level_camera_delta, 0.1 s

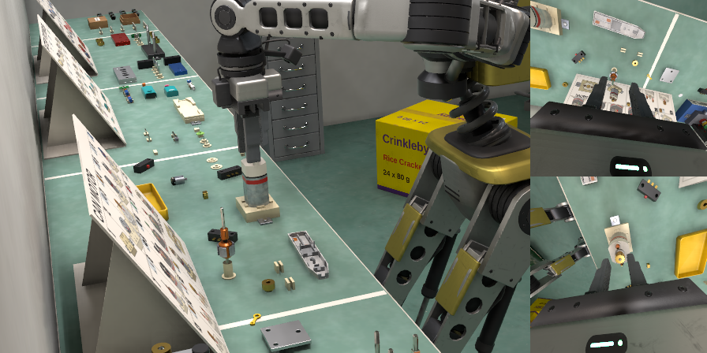R -60 499 1436, 0 100 0, -96 0 -27, 30. L -58 430 1196, 0 100 0, 27 0 -96, 40. Base. Camera 642, -3 37 93, 100 8 0

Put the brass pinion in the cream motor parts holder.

R498502499500500500503 L500500500
